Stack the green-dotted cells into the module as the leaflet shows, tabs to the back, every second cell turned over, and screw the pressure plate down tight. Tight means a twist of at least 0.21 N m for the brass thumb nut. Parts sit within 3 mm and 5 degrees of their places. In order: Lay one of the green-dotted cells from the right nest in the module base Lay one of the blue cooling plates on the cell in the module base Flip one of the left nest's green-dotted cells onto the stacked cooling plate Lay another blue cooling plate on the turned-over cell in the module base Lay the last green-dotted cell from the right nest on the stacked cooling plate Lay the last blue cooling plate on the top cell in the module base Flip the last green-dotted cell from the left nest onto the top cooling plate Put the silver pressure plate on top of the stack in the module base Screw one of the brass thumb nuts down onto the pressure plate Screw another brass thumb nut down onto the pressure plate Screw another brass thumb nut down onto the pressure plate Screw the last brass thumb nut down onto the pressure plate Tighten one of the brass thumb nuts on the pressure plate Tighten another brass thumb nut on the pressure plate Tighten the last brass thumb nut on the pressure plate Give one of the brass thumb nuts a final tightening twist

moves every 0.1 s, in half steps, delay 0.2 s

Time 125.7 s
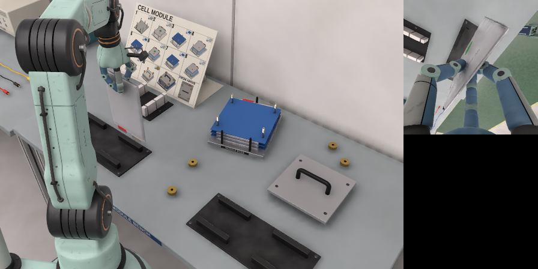C541 R434675505500600501433501426004t500484646i505505646m495505646e429594420

hold
hold
hold
R500496498
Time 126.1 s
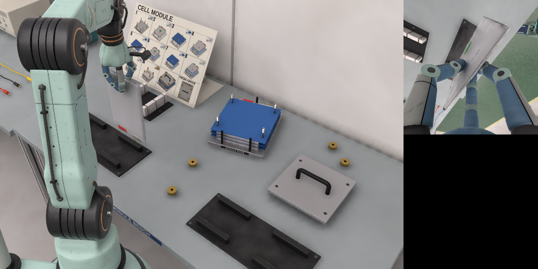C541 R435675506500600500433500426004t500484646i505505646m495505646e429594421

hold
R500496498
hold
hold
R510496499500518500500
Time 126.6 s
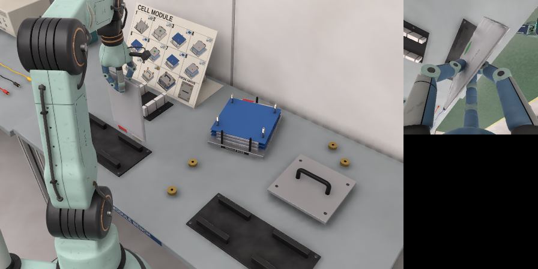C541 R435675505500600500433500426004t500484646i505505646m495505646e429594420

R522494499498538500500
R532492497498554500500
R536492497500566498500
R538490496500572498500
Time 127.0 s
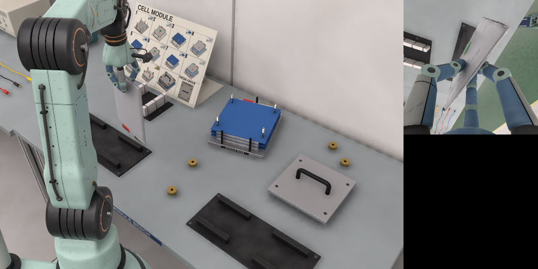C541 R439675505499600500417499445004t500484646i505505646m495505646e429594421

R540490496500574500500
R542490498500574500500
R542490498500576498500
R542492498500574498500
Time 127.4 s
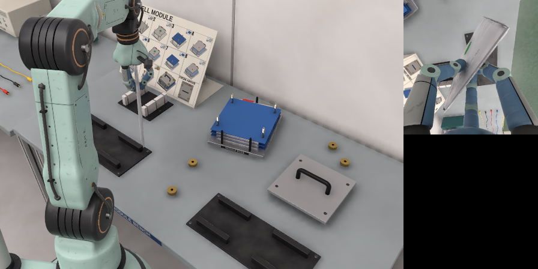C541 R448674504499600500400499498004t500484646i505505646m495505646e430594421

R542490496500576498500
R542490496500576498500
R542490496500574498500
R542492496500574500500
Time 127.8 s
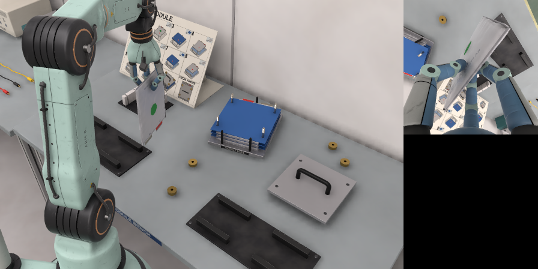C541 R457673504500600500415500553004t500484646i505505646m495505646e431594422

R540492496500576500500
R540490498500576498500
R542490498500574498500
R544490497500576500500
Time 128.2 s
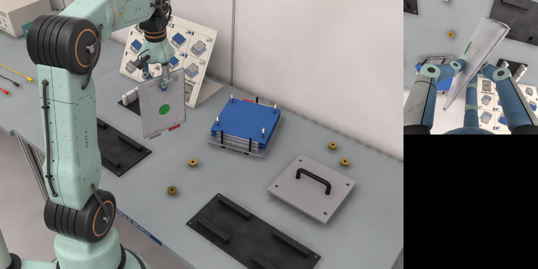C541 R466672503500600499458501591004t500484646i505505646m495505646e433595424

R542490496500576500500
R542490496502572498500
R542490498505568495500
R538492500511556492500
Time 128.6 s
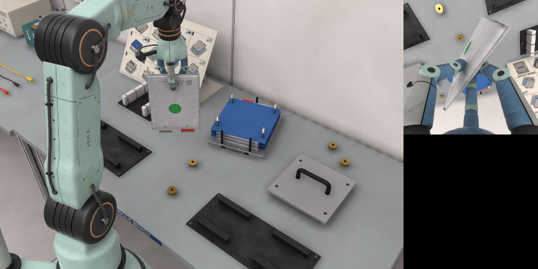C541 R476670502500600500514500599004t500484646i505505646m495505646e435596426

R535494501518542487500
R531494501525528480500
R527494504531516475500
R525496506535516475500
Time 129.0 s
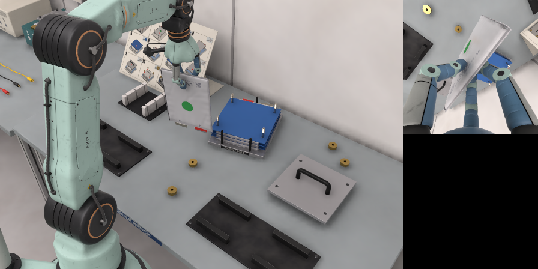C541 R484670503511599512546485588004t500484646i505504646m495505646e434594422

R525498506537518476500
R526502508537520480500t500524486
R526504508538518482500
R530510510539510478500
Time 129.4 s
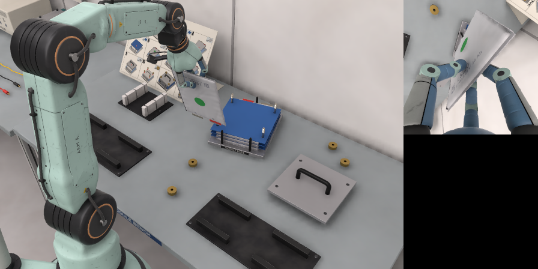C541 R491671506530589534552455572004t500484646i505505646m495505647e428592413

R536516511541500474500
R540520512540494472500m528481474
R545526514542492467500
R549532515542490467500
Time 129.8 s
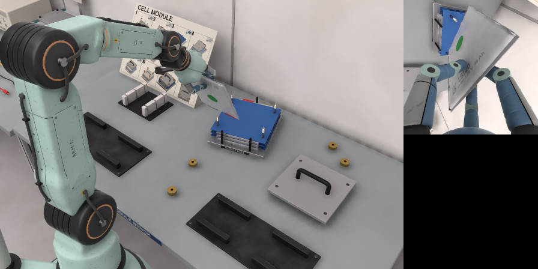C541 R499674509545570556544428554004t500484646i505505646m495505647e426592410

R553538516542488467500
R553544518542486469500
R553550518542486471500
R553560518542484471500
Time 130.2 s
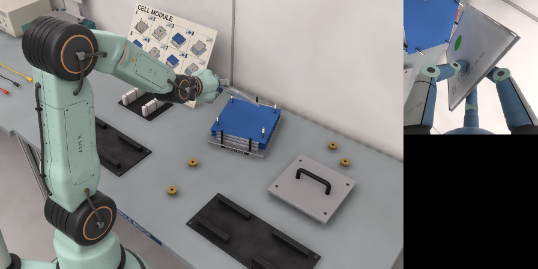C541 R510681513551543574525410534004t500484646i505505646m495505647e432593418

R553568516543482473500
R547568515541484478500
R536562511536486481500
R523546507526490486500
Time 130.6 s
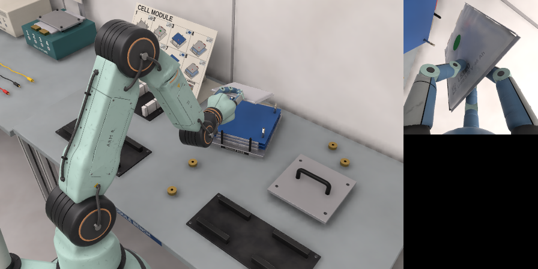C541 R522696518545506589503400504005t500483646i505505646m495505647e464612445

R512528502517494491500
R504510501
hold
R498496500504500497500
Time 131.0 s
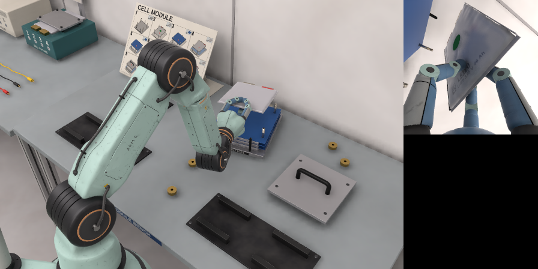C541 R526703519540492591497400493005t500483646i505505646m495505647e476625451

hold
hold
hold
hold
hold
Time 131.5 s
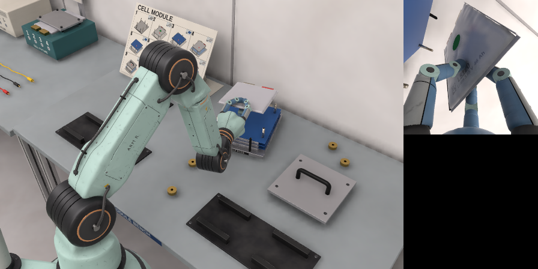C541 R526703519540492591497400493005t500483646i505505646m495505647e476625451

R500494500
hold
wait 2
R498506498
R494514499500502500500
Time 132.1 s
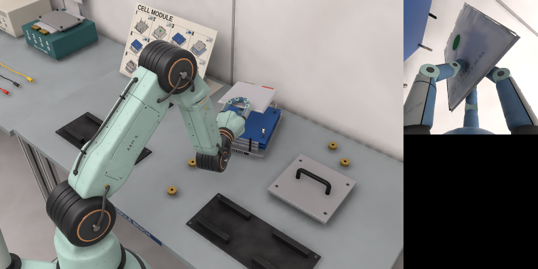C541 R526703519540492591497400493005t500483646i505505646m495505647e476625451

R494520501
R494522501500502498500
R496526501
R498526500
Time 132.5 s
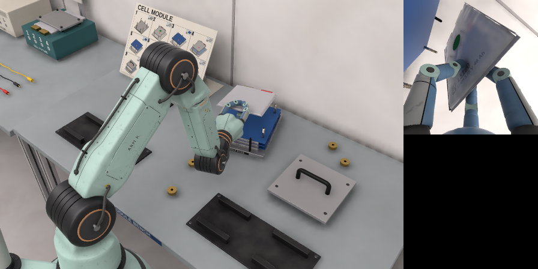C541 R525708519542494591497400495005t500483646i505505646m495505647e477628453

R500526500502500500500
R500528500498500502500
R500528500489500506500
R500528500479500509500
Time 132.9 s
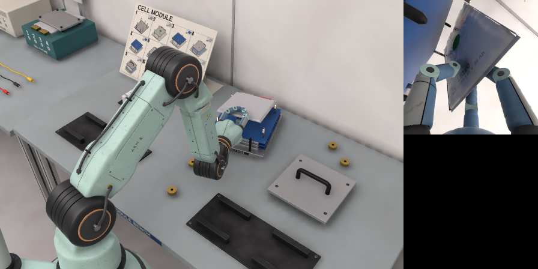C541 R525714519542496591498400497005t500483646i505505646m495505647e479632455

R500522500473500510500
R500520502470500513500
R501518504468500515500m528483475
R500514502470500513500t500526485
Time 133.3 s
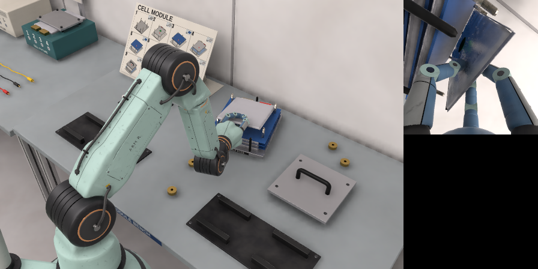C541 R525720520541517589506402516004t500482647i505503645m495503646e476627453

R500508500477500509500
R500504500487500506500
R500502500492500503500
R500500500494500503500
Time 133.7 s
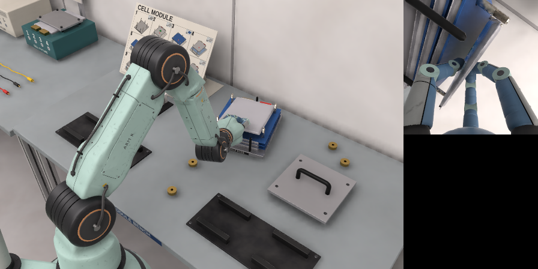C541 R525723520539535585513406532004t500481648i505503645m495503646e472621450

hold
hold
R500500498496500501500
hold
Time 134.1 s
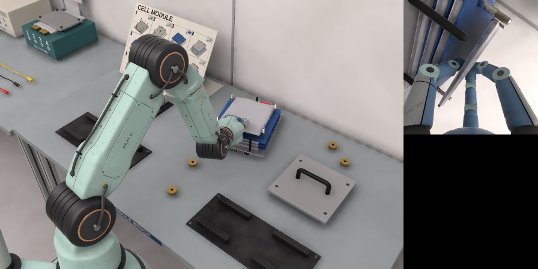C541 R525724520539536585514407534004t500480648i505503645m495503646e471621450

Rt500526485i476486479m525485478
Rt500518491i487492490m514492489
Rt500507497i503502499m497502498
Rt500502499i510506502m490506501
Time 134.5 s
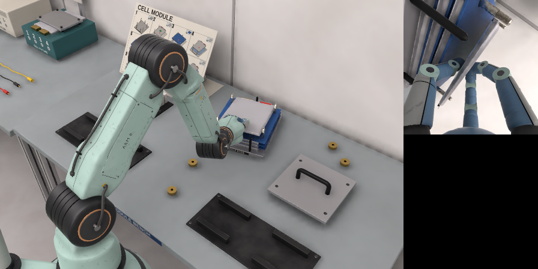C541 R525724520539537584514407534005t500480648i505503645m495503646e471621450

hold
Rt500503498
Rt500505498
Rt500507497
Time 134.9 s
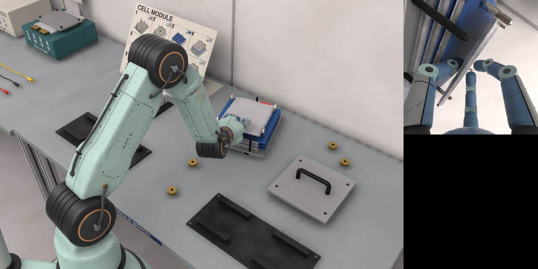C541 R525724520539538584514407535019t500478648i513508646m487508646e471620450

R497498496t500508497i501500500m499500500
R494498487
R489498477t500509497
R485498468t500508496
R484498462t500508496
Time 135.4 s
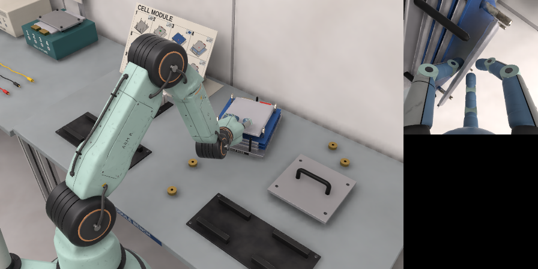C541 R524724518539538584514407535021t500480648i515509647m485509647e471620449

R481498456
R482498458t500507497
R485498468
R491498481
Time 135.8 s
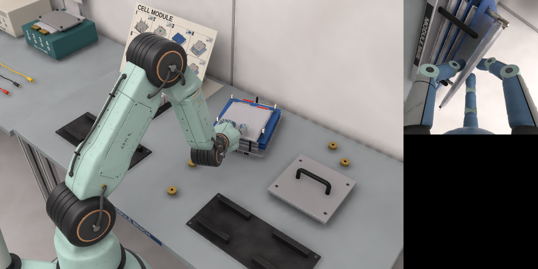C541 R520724510539538584514407535019t500483646i515509647m485509647e471617446

Rt500506498
hold
hold
Rt500505498
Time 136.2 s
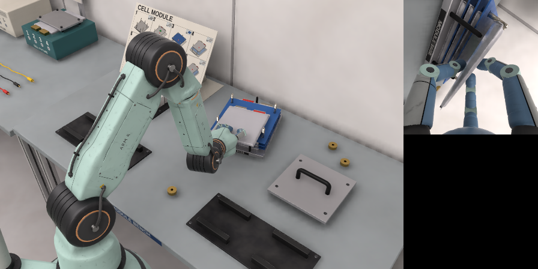C541 R519724506539538584514407535019t500483646i515509647m485509647e471617445

hold
R502498502
R505498505
R508498511
R506500515
R506504513
R506506511t500504498
